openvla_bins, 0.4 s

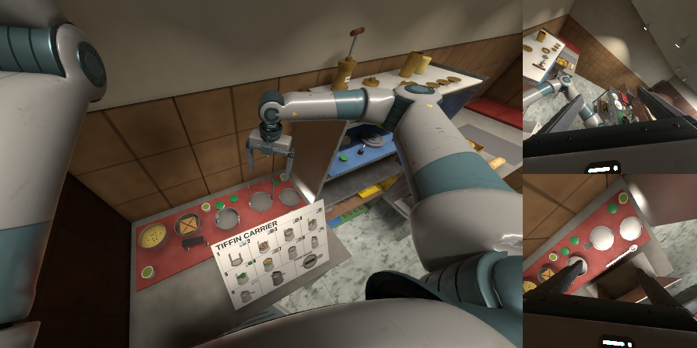R 28 -7 664, 0 67 74, 95 24 -22, 128. L 10 -286 9, 97 15 20, 21 -7 -98, 128. Head -15 48. Camera 807, 0 -67 -74

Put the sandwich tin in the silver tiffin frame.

110 151 174 128 146 149 255 128 128 128 128 128 128 255 128 128
